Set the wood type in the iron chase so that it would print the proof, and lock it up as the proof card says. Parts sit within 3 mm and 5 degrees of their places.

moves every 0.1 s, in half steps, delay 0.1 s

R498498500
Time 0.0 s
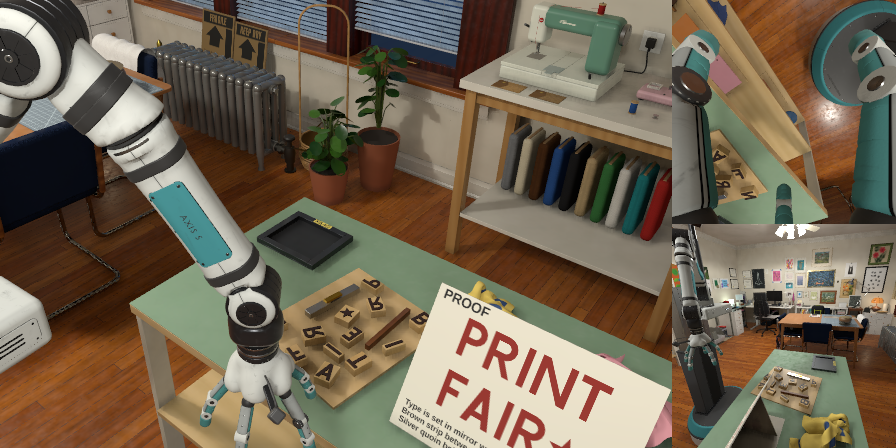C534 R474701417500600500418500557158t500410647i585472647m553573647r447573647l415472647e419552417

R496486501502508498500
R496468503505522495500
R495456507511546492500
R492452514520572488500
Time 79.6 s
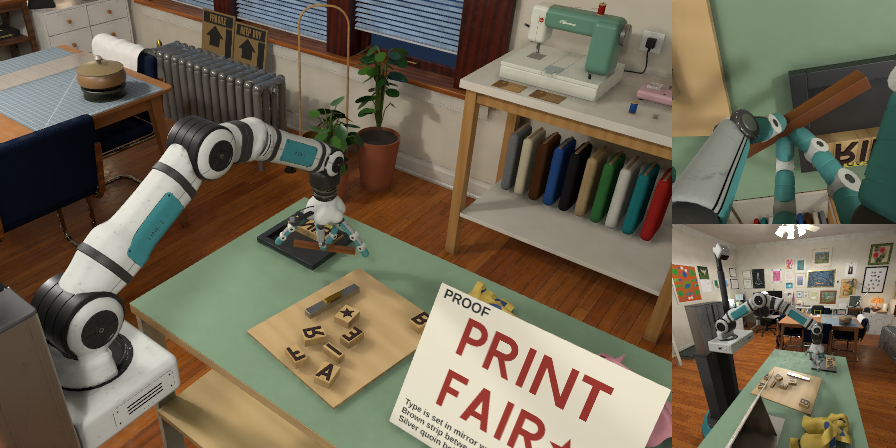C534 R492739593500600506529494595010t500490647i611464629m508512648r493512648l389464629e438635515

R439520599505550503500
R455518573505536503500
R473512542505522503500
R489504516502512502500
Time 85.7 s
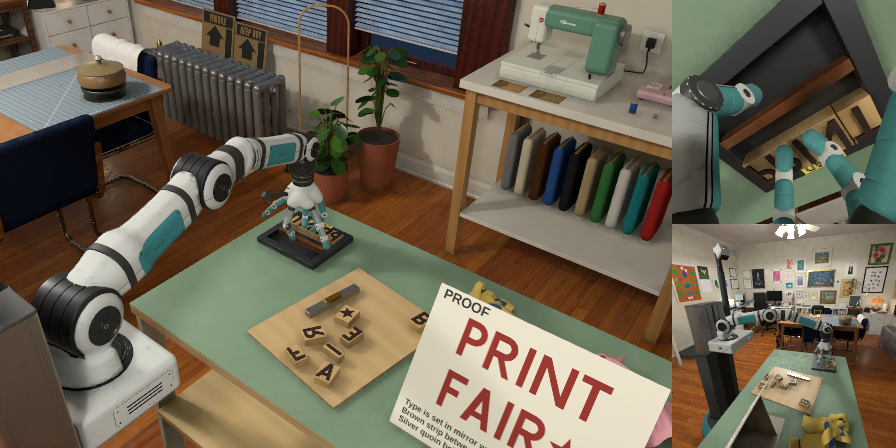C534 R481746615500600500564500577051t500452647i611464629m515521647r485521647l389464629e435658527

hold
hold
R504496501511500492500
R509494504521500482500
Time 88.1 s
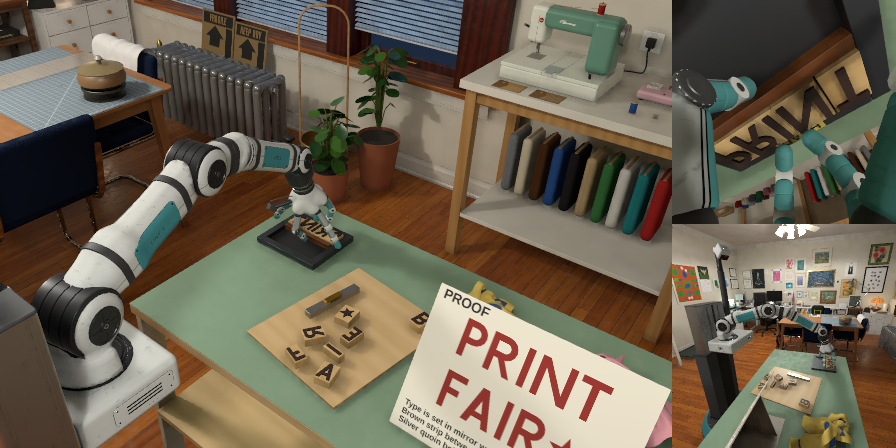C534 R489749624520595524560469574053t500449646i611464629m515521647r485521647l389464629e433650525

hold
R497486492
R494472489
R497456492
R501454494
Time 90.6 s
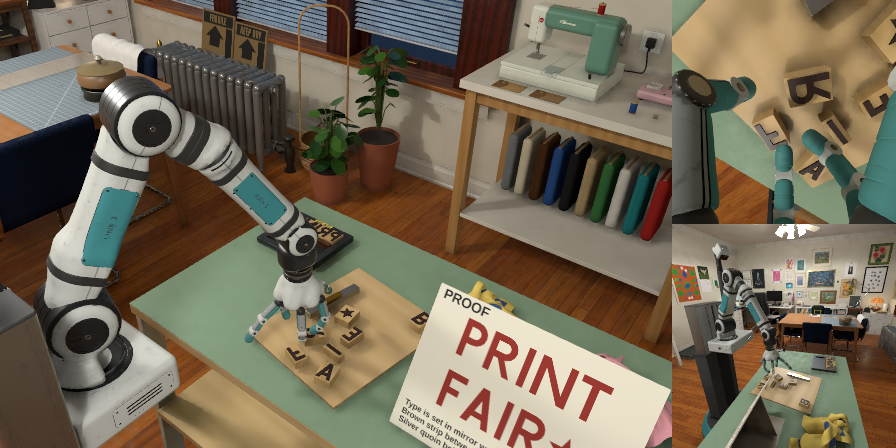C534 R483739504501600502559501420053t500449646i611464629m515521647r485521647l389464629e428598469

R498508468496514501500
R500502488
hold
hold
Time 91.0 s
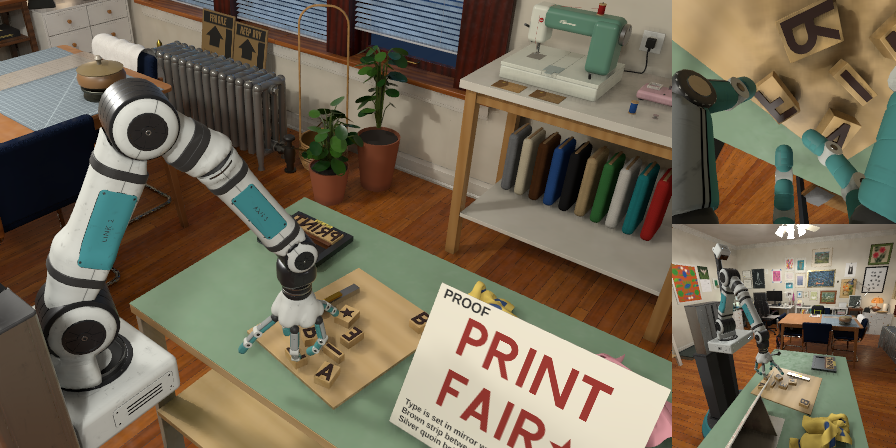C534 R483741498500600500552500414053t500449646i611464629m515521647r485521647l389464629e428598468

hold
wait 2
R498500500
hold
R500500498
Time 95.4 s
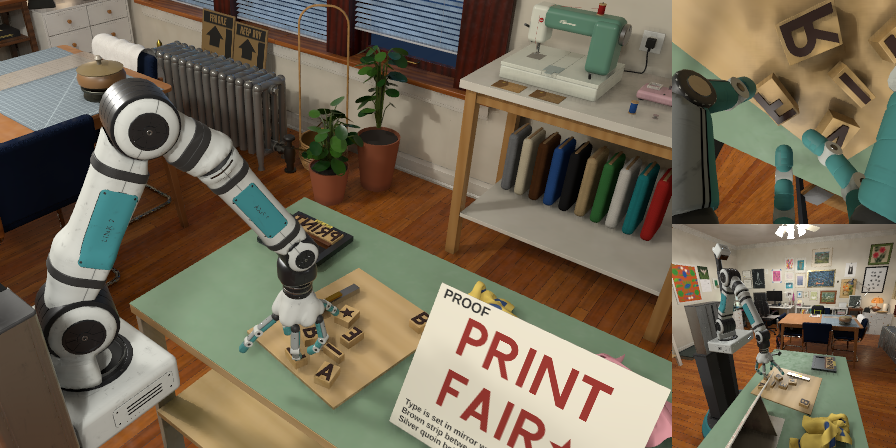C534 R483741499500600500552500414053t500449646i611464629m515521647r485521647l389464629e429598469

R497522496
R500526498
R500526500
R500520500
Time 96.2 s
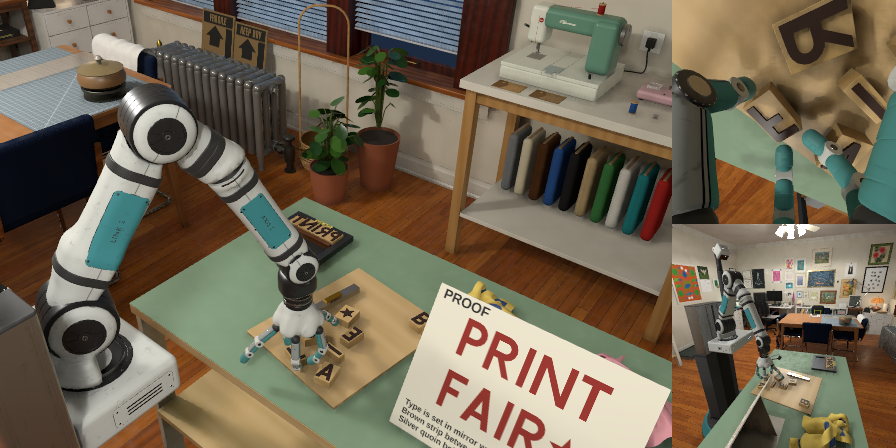C534 R483749499500600500552500414053t500449646i611464629m515521647r485521647l389464629e434601472

hold
R498486498
R500472498
R500464498
R500466498
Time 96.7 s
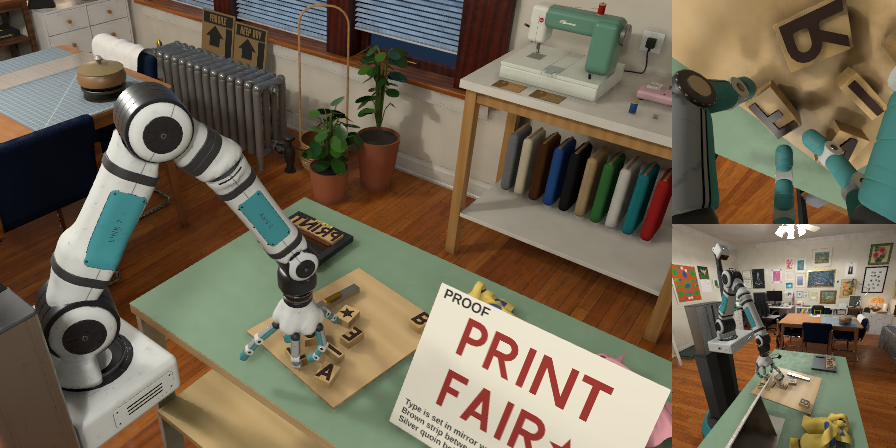C534 R483745499500600500552500414053t500449646i611464629m515521647r485521647l389464629e430599470

R500478498
hold
hold
hold
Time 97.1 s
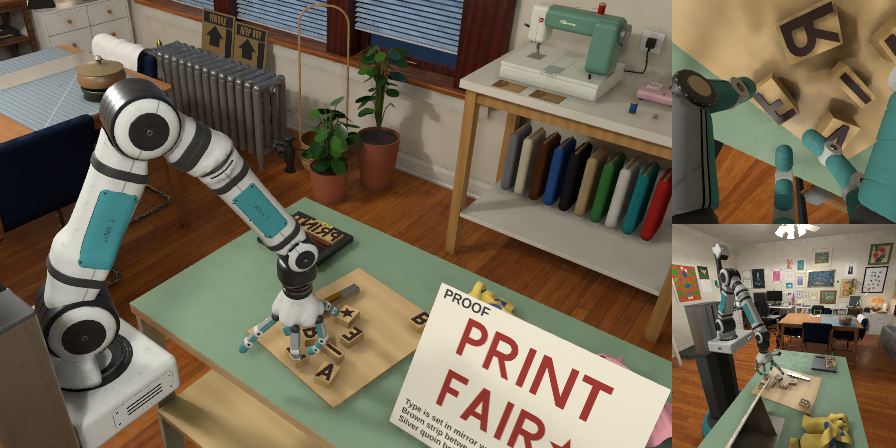C534 R483741499500600500552500414053t500449646i611464629m515521647r485521647l389464629e429598469

R498508498
R498520498
R500526498
R500528498
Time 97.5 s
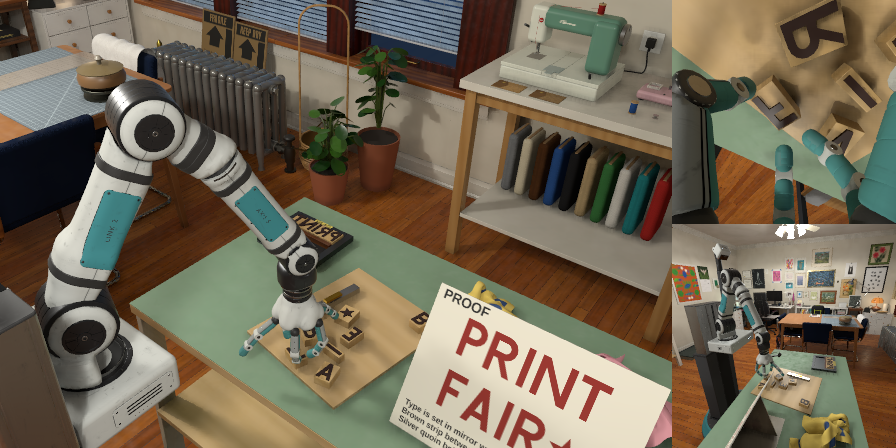C534 R483745499500600500552500414053t500449646i611464629m515521647r485521647l389464629e431599470

R500522498
R500514498
R500506498
hold
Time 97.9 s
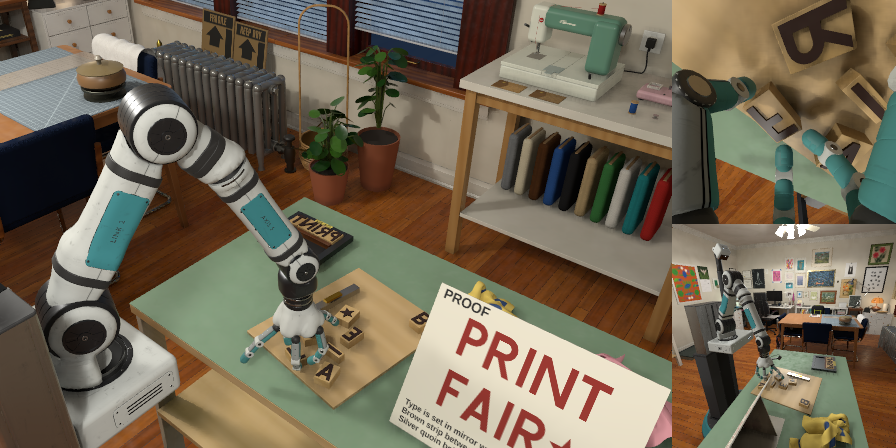C534 R483749499500600500552500414053t500449646i611464629m515521647r485521647l389464629e434601472

hold
hold
R498482498
R498468498
R498462498
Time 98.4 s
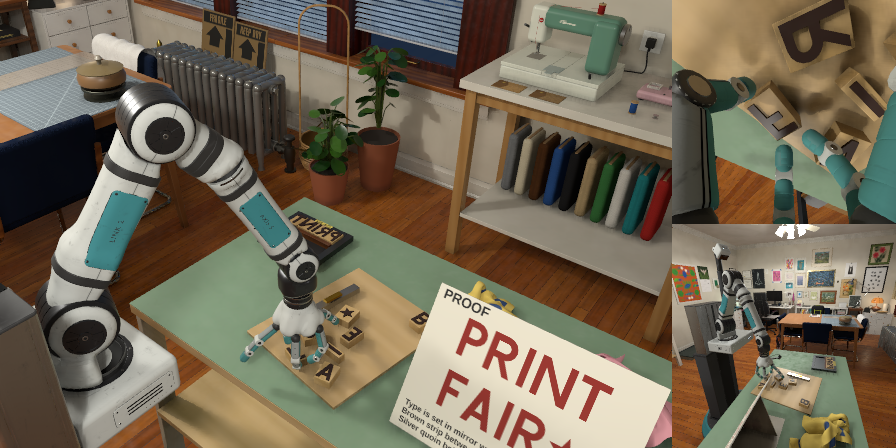C534 R483745499500600500552500414053t500449646i611464629m515521647r485521647l389464629e432599470

R500466500
R502478500
hold
hold
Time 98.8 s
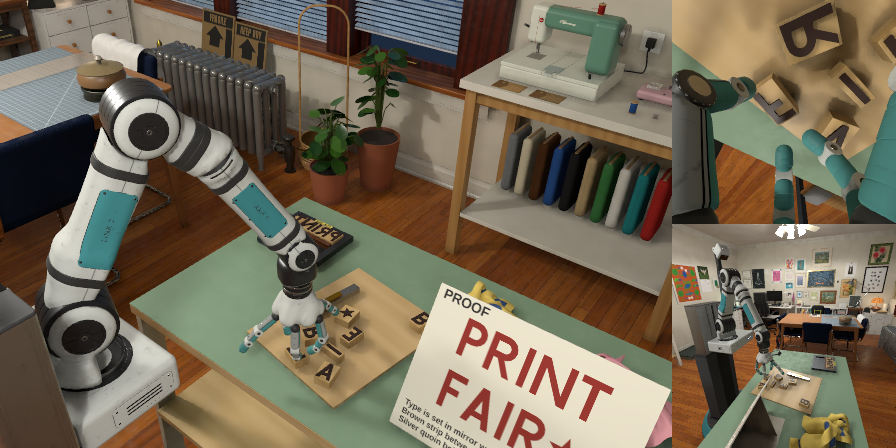C534 R483741499500600500552500414053t500449646i611464629m515521647r485521647l389464629e428598469

hold
R498510498
R498522500
R498526500
R498526498
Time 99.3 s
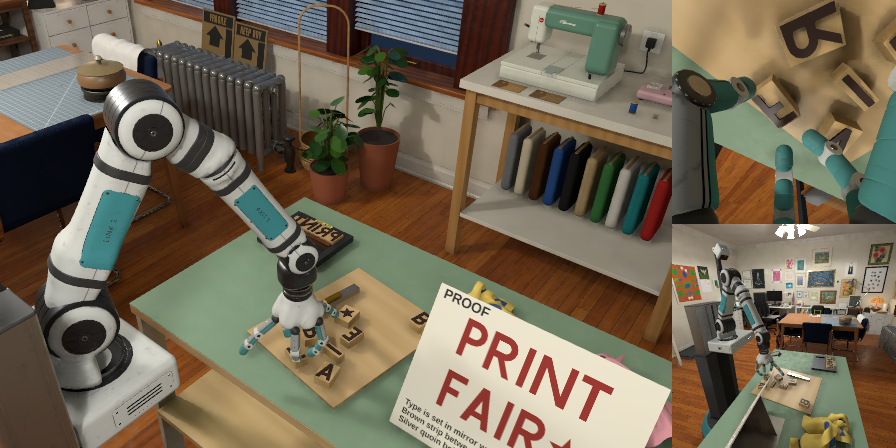C534 R483744499500600500552500414053t500449646i611464629m515521647r485521647l389464629e431599471

R497522496
R497516496
hold
R500500498
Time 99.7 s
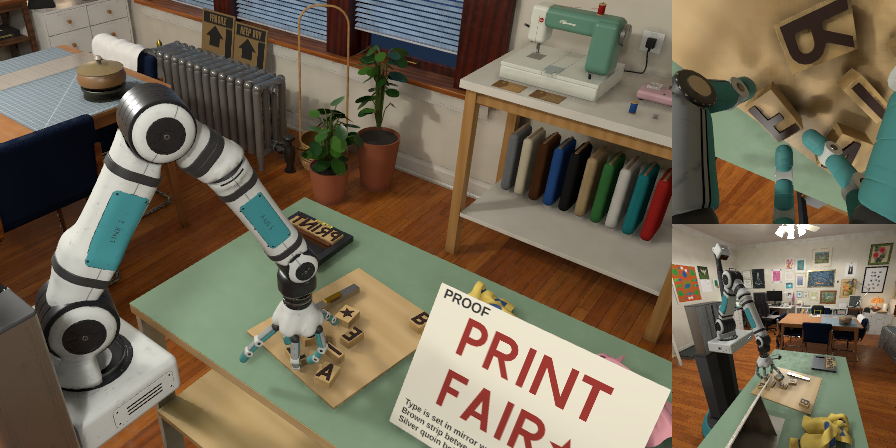C534 R483749499500600500552500414053t500449646i611464629m515521647r485521647l389464629e434601472

hold
hold
R500484498
R500470498
R498464498
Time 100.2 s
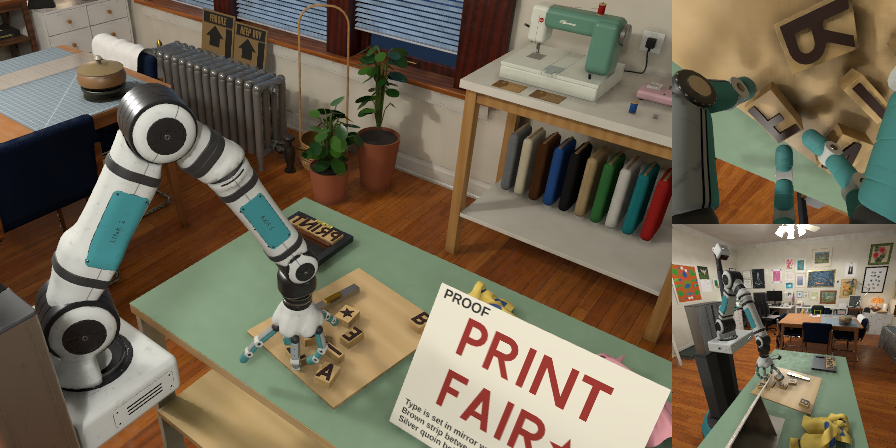C534 R483747499500600500552500414053t500449646i611464629m515521647r485521647l389464629e432600471

R498466498
R500478498
hold
hold
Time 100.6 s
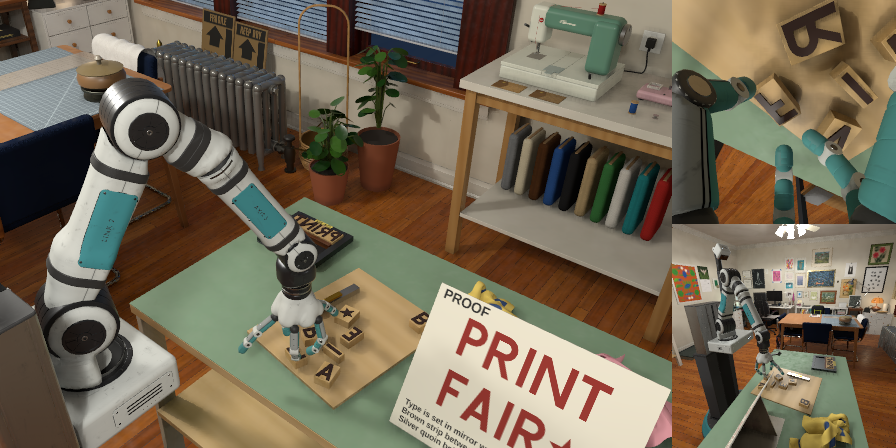C534 R483741499500600500552500414053t500449646i611464629m515521647r485521647l389464629e428598469

hold
R500508498
R502518500
R502526500
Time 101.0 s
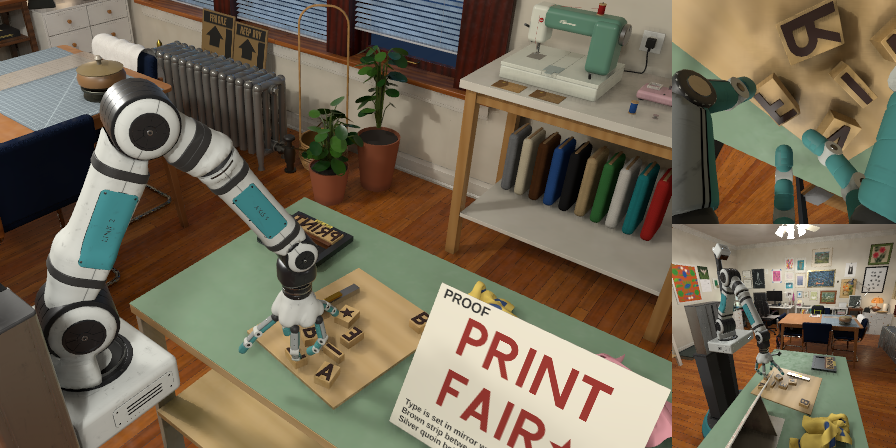C534 R483743499500600500552500414053t500449646i611464629m515521647r485521647l389464629e430599470

R500526500
R498520498
R498514498
hold
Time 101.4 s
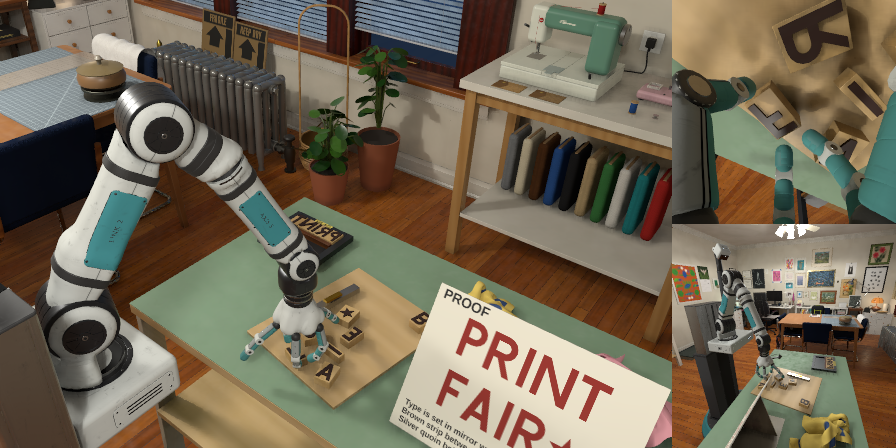C534 R483748499500600500552500414053t500449646i611464629m515521647r485521647l389464629e434601472

hold
hold
Rt500510500m496495500r504495500
hold
Rm496495500r504495500
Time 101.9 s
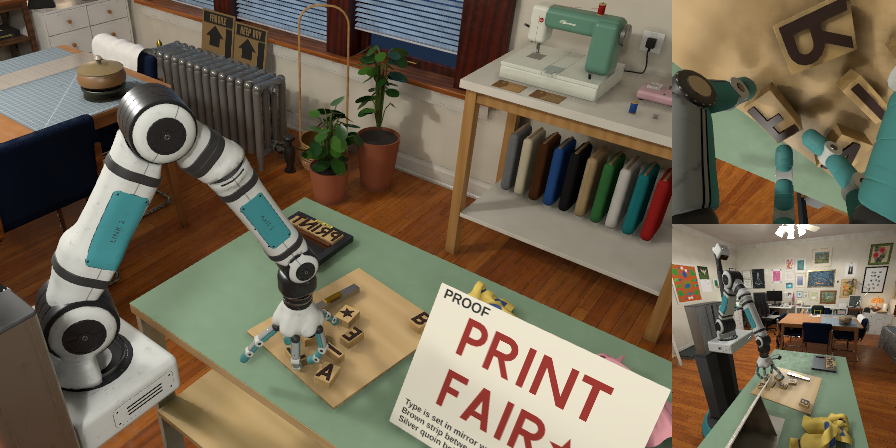C534 R483748499500600500552500414047t500454647i611464629m514520647r486519647l389464629e434601472

Rt500506500m496494500r503495500
Rt500509499m497494500r503494500
Rt500512499m498493500r502494500
Rt500515497m497490497r502492499
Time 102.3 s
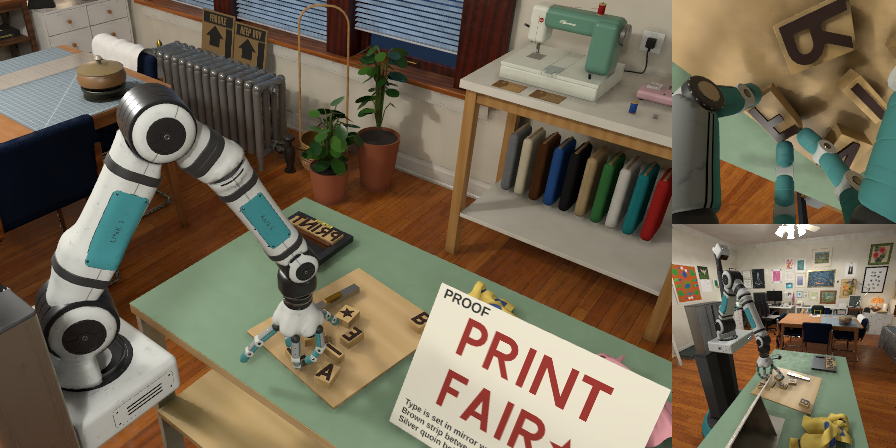C534 R483748499500600500552500414042t500456648i611464629m512518649r488518649l389464629e433601472

Rt500517495m495487494r504489496
Rt500519493m496486494r505486494
hold
hold
hold
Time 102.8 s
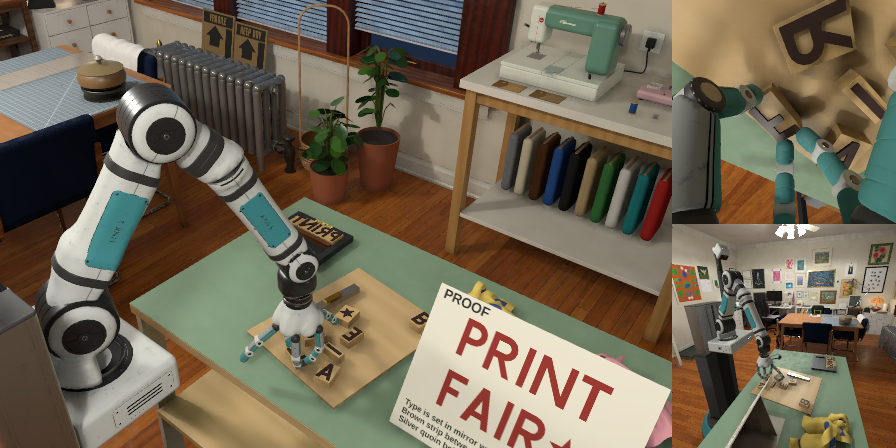C534 R483748499500600500552500414040t500457647i611464629m511517650r489517650l389464629e433601472

R498488498t500504498m499495497r501495497
R498474498t500506498m499494497r500495497
R500460498t500509497m500493497r500494497
R500454502500498500500t500513496m499491496r501492496
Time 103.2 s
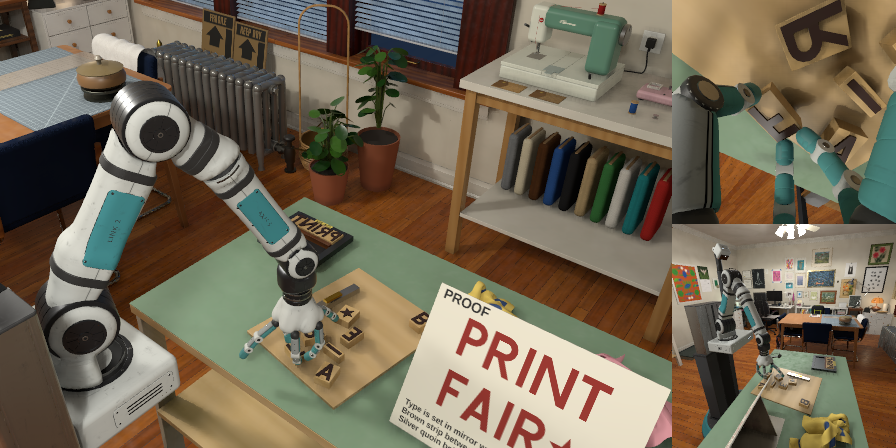C534 R483743499500600500552500414041t500455647i611464629m511517649r488517649l389464629e430599470

R501458516500490500500t500516495m498490495r502489495
R501468536500480502500t500519494m498488495r504487494
R505480572500460502500
R509490606502442500500
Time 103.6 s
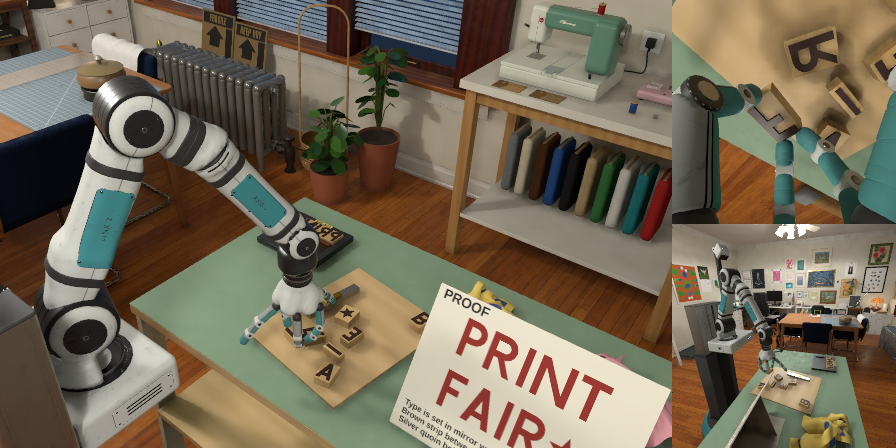C534 R484736508500600500566500424040t500456647i611464629m512517649r489517648l389464629e427598471

R508498621502436500500t500504500m497495497r503495498
R508500621502434500500t500507499m495492495r504492496
R510500620502434500500t500510499m494490494r505489494
R510500620502434500500t500515497m494488493r506487493
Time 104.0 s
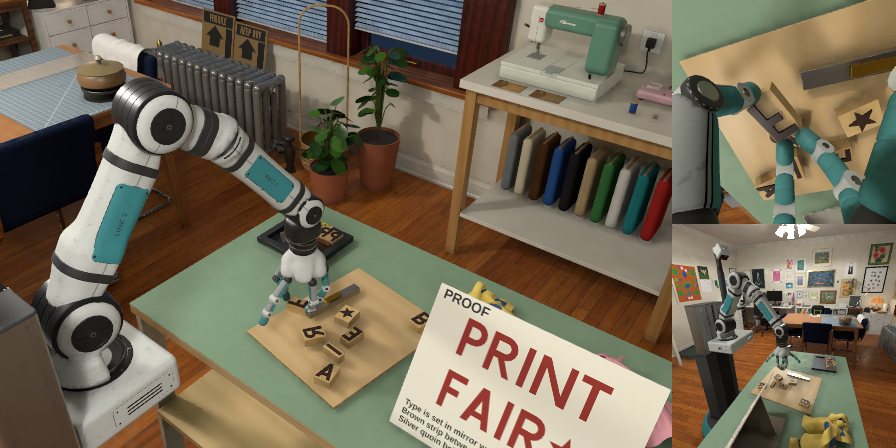C534 R485736535500600500594500465039t500454648i611464629m510515647r490516648l389464629e431604484

R510502618502434500500t500519495m495488494r505487493
R510500618502436500500t500524492m497487494r504487493
R510500618502436500500
R510500618502434498500
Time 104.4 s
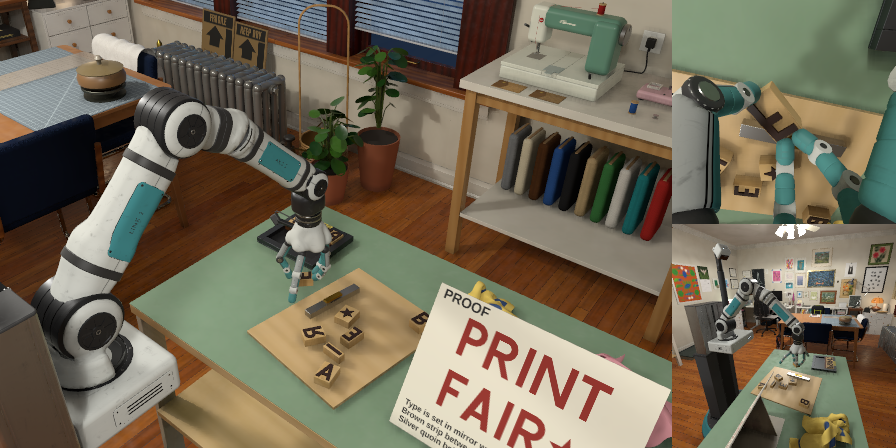C534 R487737561500600500599500514037t500455648i611464629m509515647r491515647l389464629e434614498

R509500616502434498500
R508502619502436500500
R507510617502436500500t500488504m502507504r498507504
R508520612502438498500
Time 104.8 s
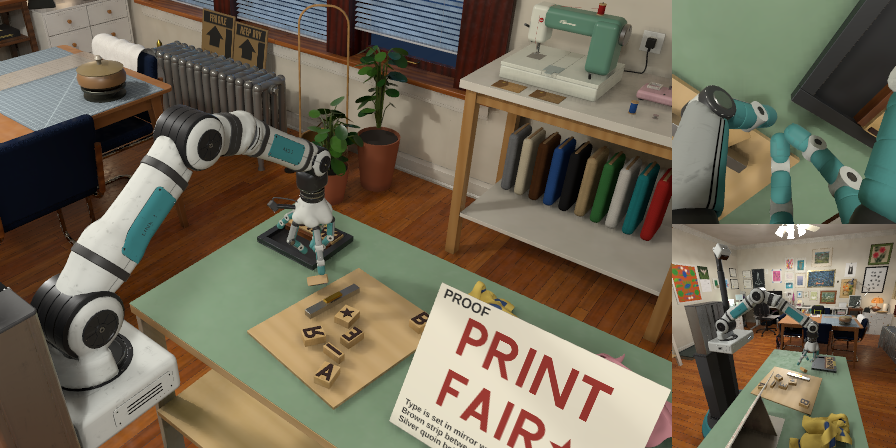C534 R489738588500600500580500560012t500474642i611464629m507504642r493504642l389464629e437630512

R508520586502454498500
R504514554504470499500
R504504524504486499500
R501500506502496500500
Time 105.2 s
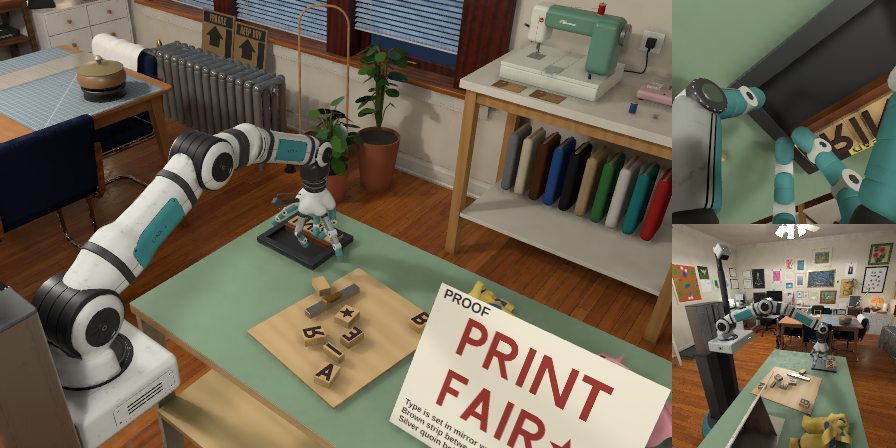C534 R490742601501600501562499578032t500460647i611464629m509513647r491513647l389464629e438643520

hold
hold
R502486498
R503478493500498500500
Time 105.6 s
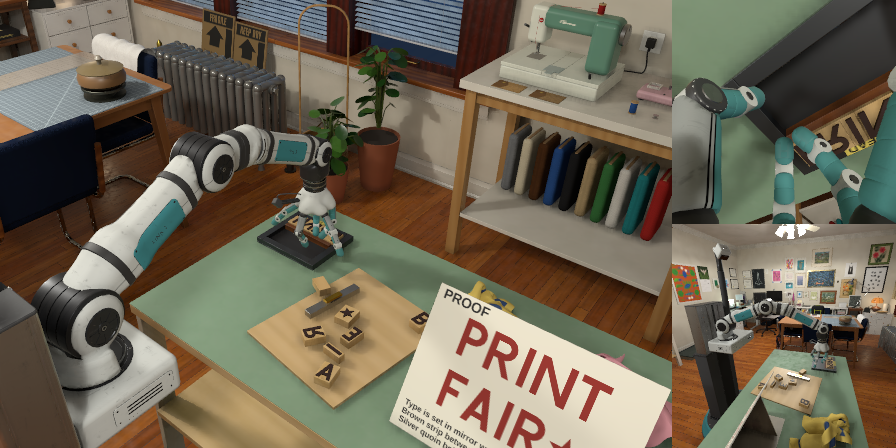C534 R490741602501600501562499578032t500459647i611464629m509513647r491513647l389464629e438643520

R504482479500486500500
R505492458500468500500
R507496428500442500500
R508496401498422500500
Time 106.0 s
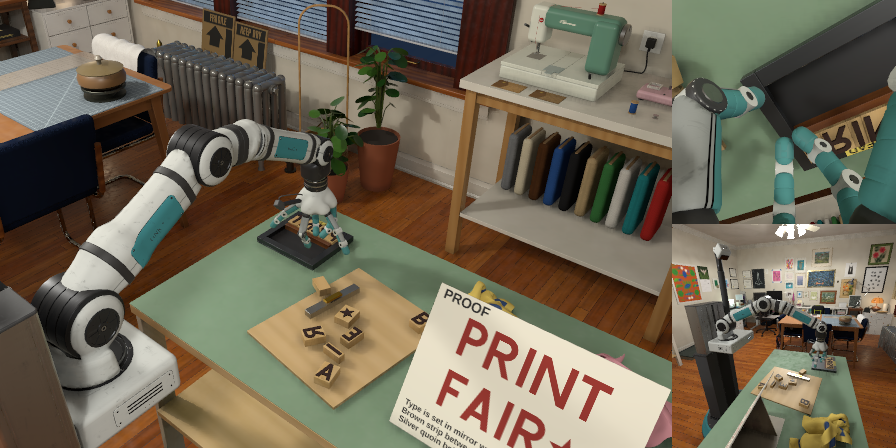C534 R491739593501600501540499591033t500459647i611464629m509513647r491513647l389464629e438635515

R508496391498412500500
R508498391498410500500
R505498404498420500500
R501498431498442502500
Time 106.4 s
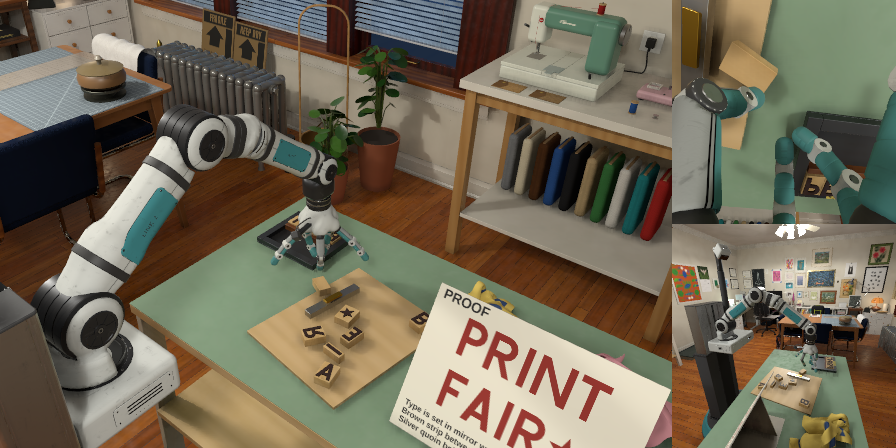C534 R493739571500600501478499597033t500459647i611464629m509513647r491513647l389464629e438621503

R501500459498464500500
R501500484
hold
hold
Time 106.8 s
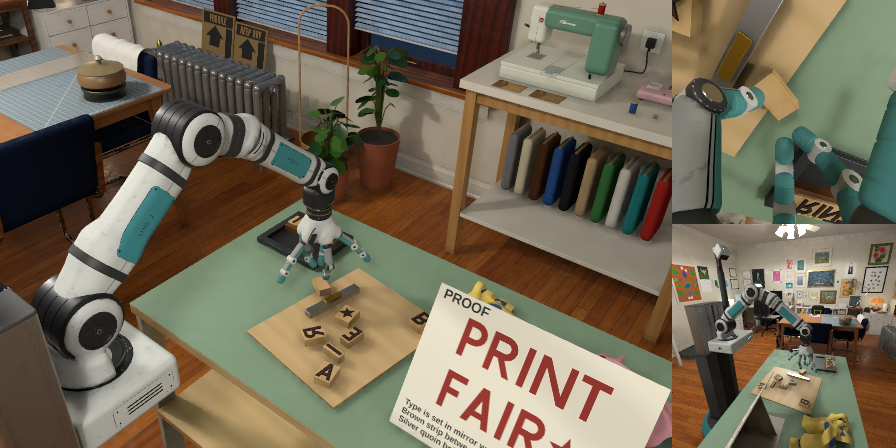C534 R493739566500600500462500593033t500459647i611464629m509513647r491513647l389464629e438619501

Rt500483500m504505500r496505500l504502504
Rl512504509
Rm504505500r496505500l513504510
Rm504505500r496505500l513504509
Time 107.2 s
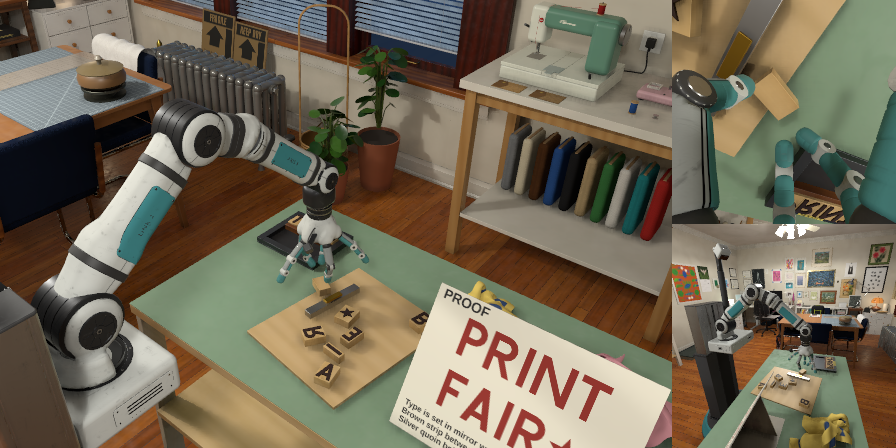C534 R493739566500600500463500593050t500444647i611464629m513517647r488517646l397467636e438619501

Rr497504500l513504508
Rm502503500l514505507
Rl514505507
Rl514505506
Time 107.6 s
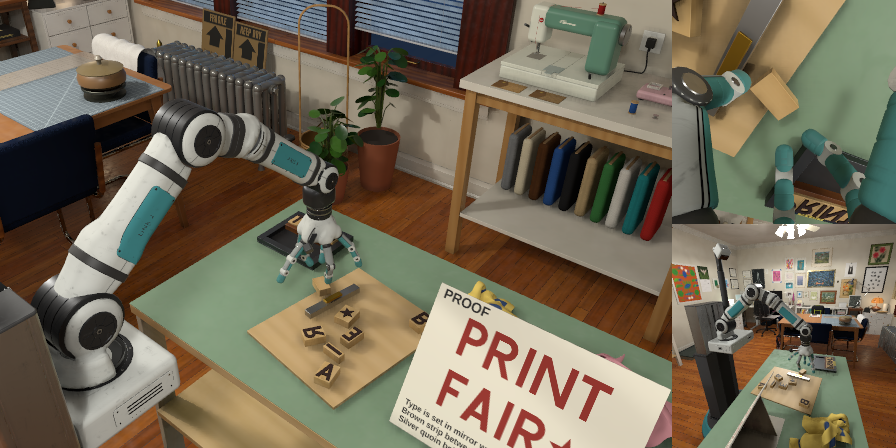C534 R493739566500600500463500593057t500442647i611464629m515521647r485521646l413472645e438619501

Rl515505505
Rl515505504
Rl515505504
Rl515505503
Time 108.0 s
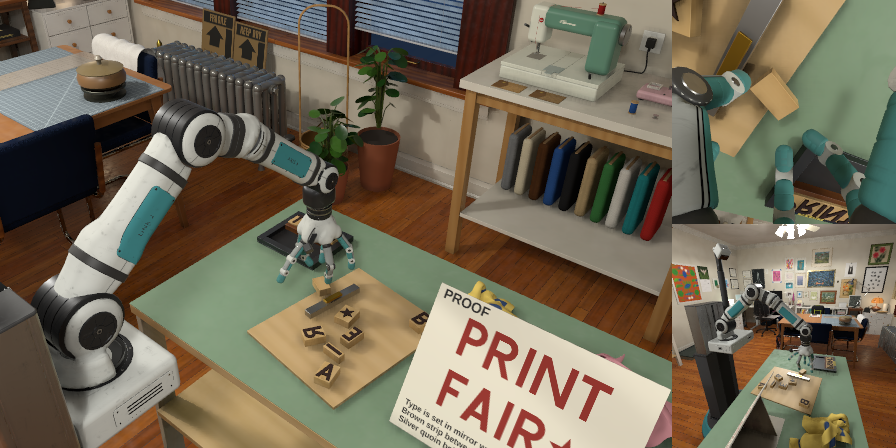C534 R493739566500600500463500593057t500442647i611464629m516521647r485521647l430477651e438619501

Rl496499497
Rl512504501
Rl515505501
Rl515505501
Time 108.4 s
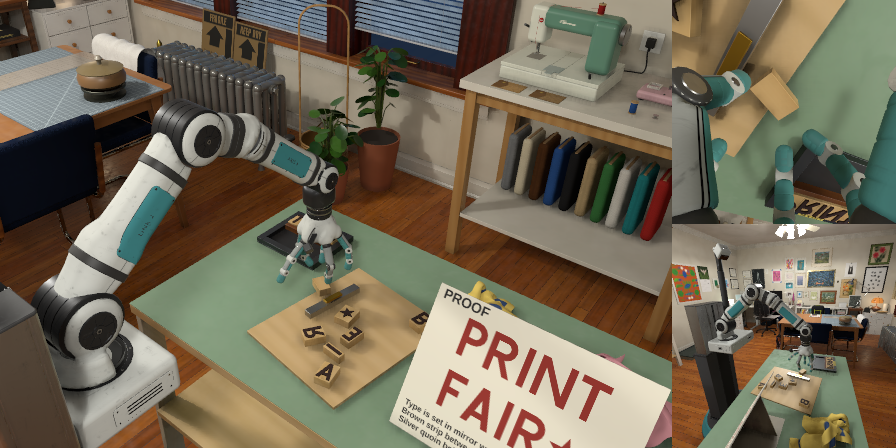C534 R493739566500600500463500593057t500442647i611464629m516521647r485521647l441481652e438619501

Rl515505500
Rl515505499
Rl515504498
Rl515504498
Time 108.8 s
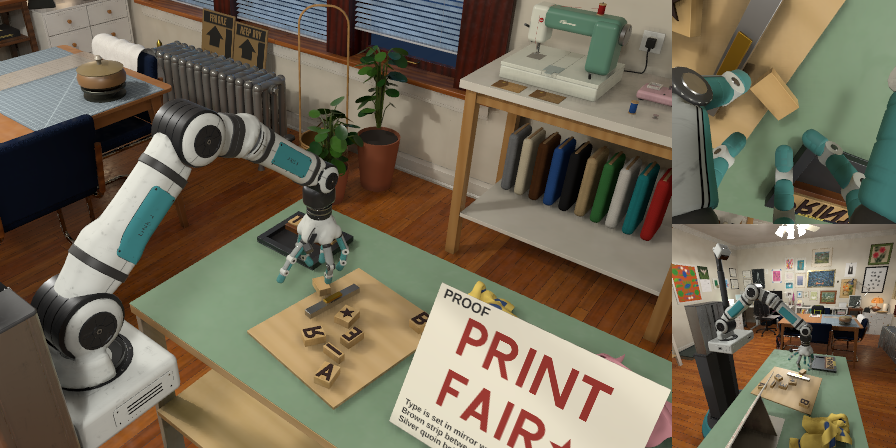C534 R493739566500600500463500593057t500442647i611464629m516521647r485521647l459487652e438619501

Rl514504497
Rl514505496
Rl514505495
Rl513505495
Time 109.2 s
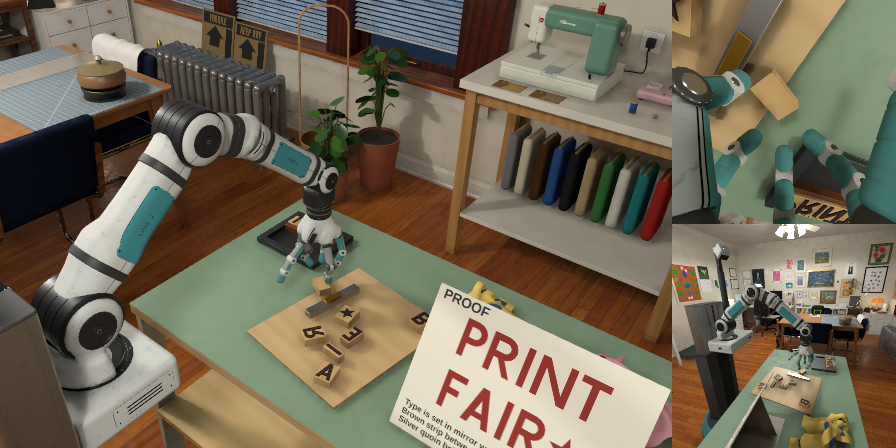C534 R493739566500600500463500593057t500442647i611464629m516521647r485521647l476492647e438619501

Rl513504494
Rl506502500
Rl510503496
Rl512504492
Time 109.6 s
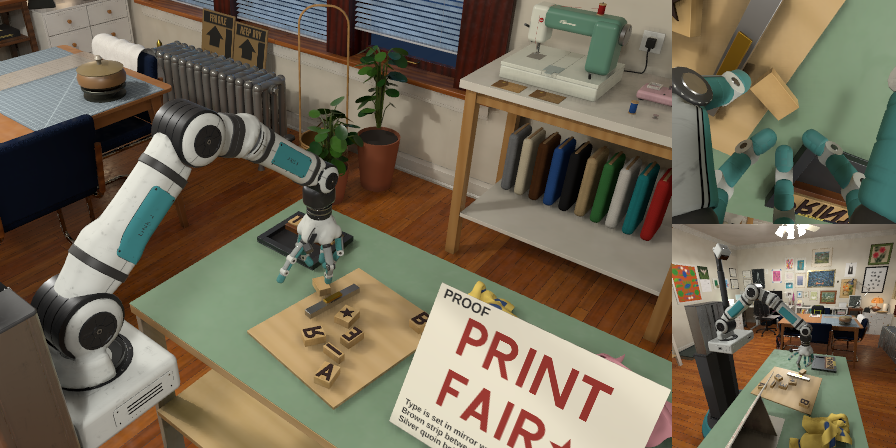C534 R493739566500600500463500593057t500442647i611464629m516521647r485521647l487496644e438619501

Rl512504492
Rl512504492
Rl511503491
Rl510503491
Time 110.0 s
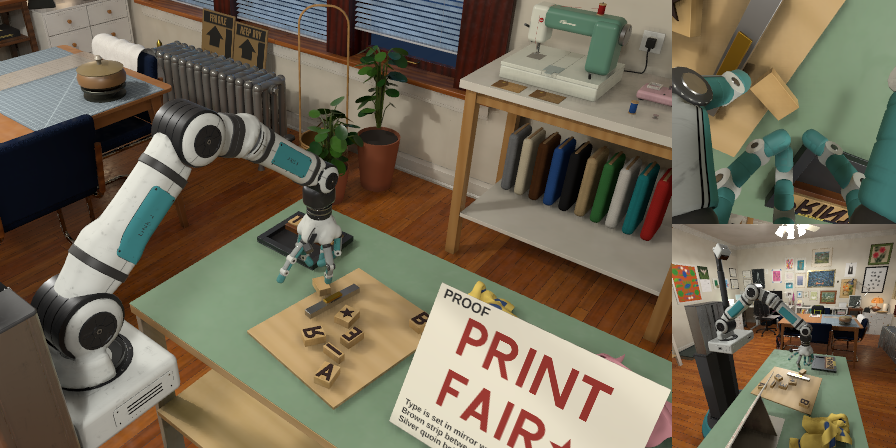C534 R493739566500600500463500593057t500442647i611464629m516521647r485521647l502500634e438619501

Rl510503490
Rl509503490
Rl509503489
Rl508503489
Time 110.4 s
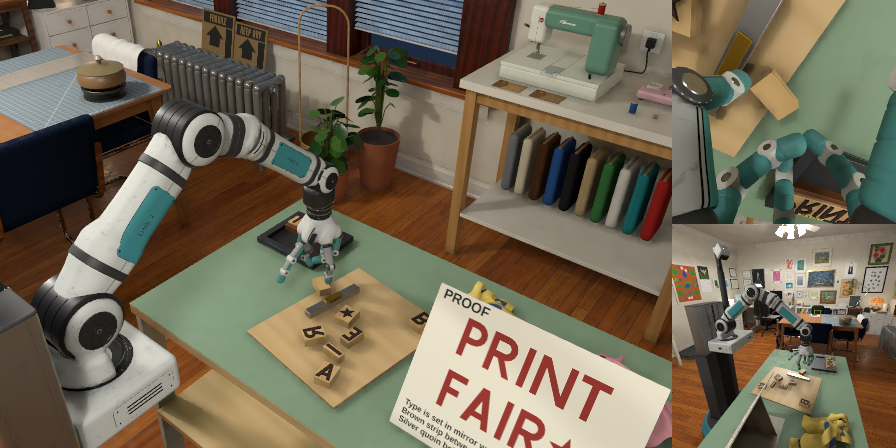C534 R493739566500600500463500593057t500442647i611464629m516521647r485521647l513504622e438619501

Rl508503489
Rl506502490
Rm496495500r503495500l504501492
Rl502500494
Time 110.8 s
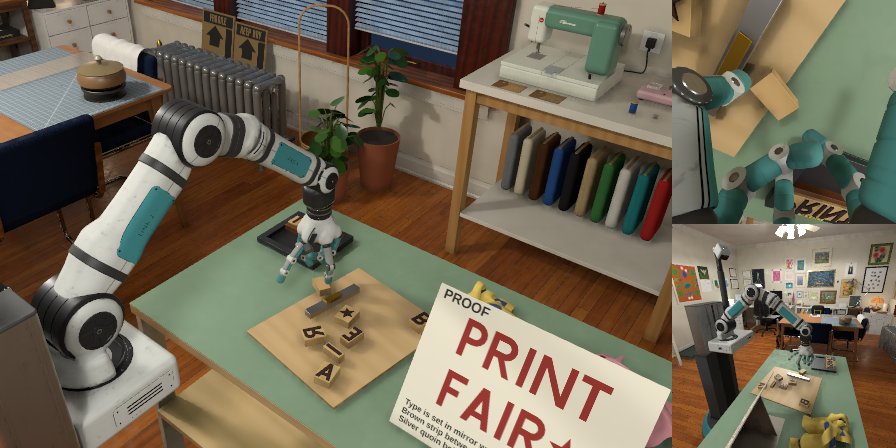C534 R493739566500600500463500593057t500442647i611464629m515521647r485521647l521507610e438619501

Rl501500495
Rl500500495
Rr501499500l500500496
Rl500500496
Rl500500496
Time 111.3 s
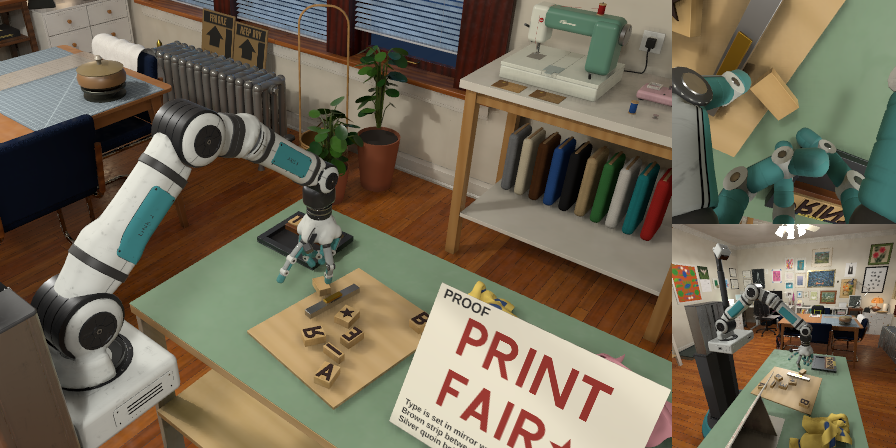C534 R493739566500600500463500593049t500442647i611464629m512516647r488516647l521507601e438619501

Rl499500496
Rl499500496
Rl499500496
Rl499500495
Rl499500496
hold
R499498496
R497502496503500495500
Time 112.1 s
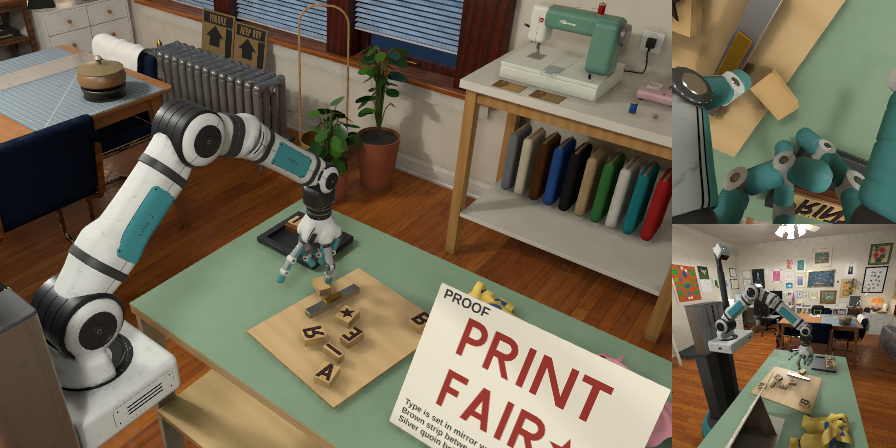C534 R493739566500600500463500593049t500442647i611464629m512516647r488516647l520507594e438619501

R495506497506498489500
R491514496510498476500
R491518496512498467500
R489516496511498474500
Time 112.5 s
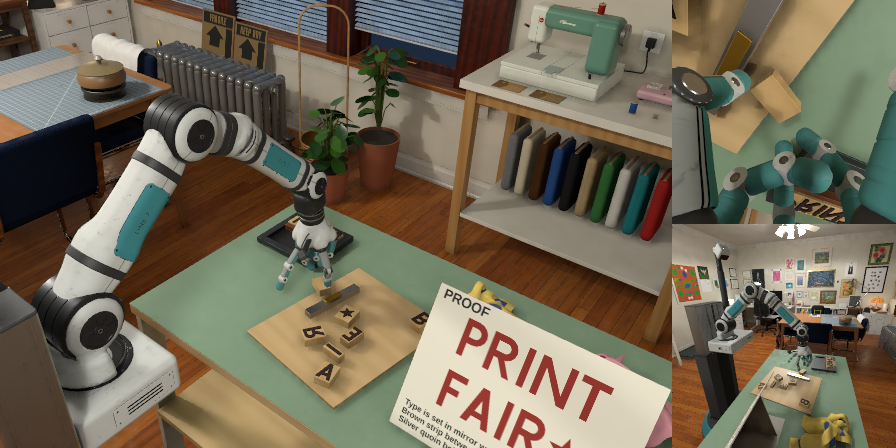C534 R492742565516598506461500592049t500442647i611464629m512516647r488516647l520507594e433615500

R493512497507500484500
R498516498502500491500
R500524498
R500526498
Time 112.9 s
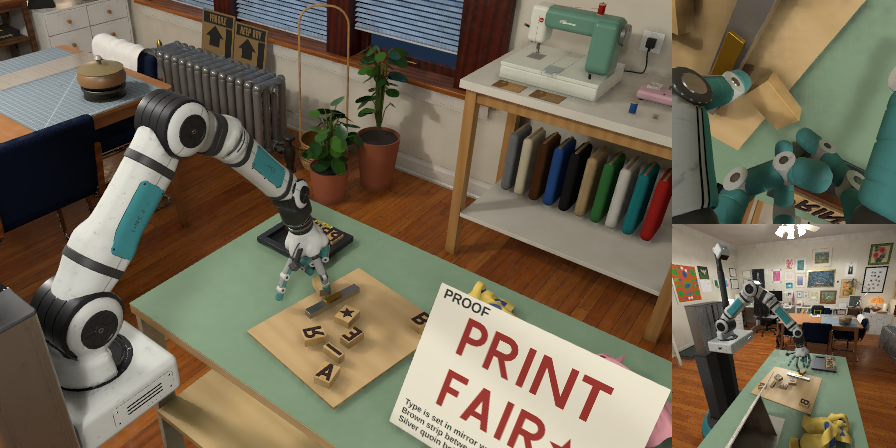C534 R491746565524597509461501592049t500442647i611464629m512516647r488516647l520507594e432615501

R500522498
R498514498
R498508498502500500500
hold
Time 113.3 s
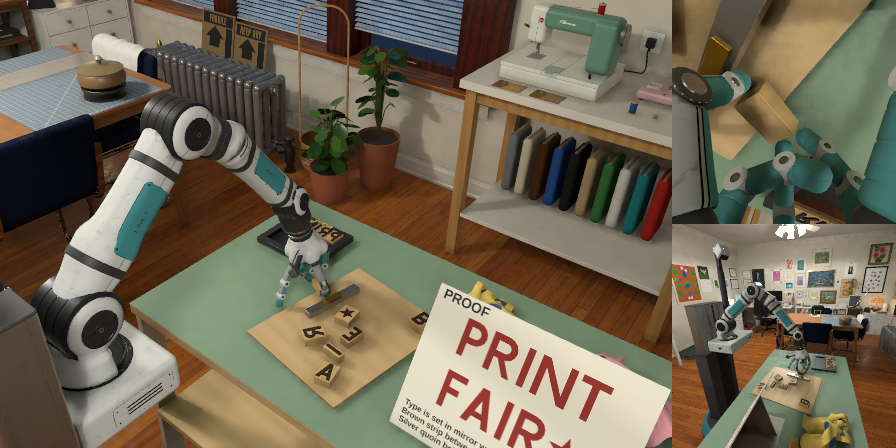C534 R491750566524597510461500592049t500442647i611464629m512516647r488516647l520507594e433617502

hold
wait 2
Rt500512500m496495500r504495500
Rt500513500
Rm496495500r504495500
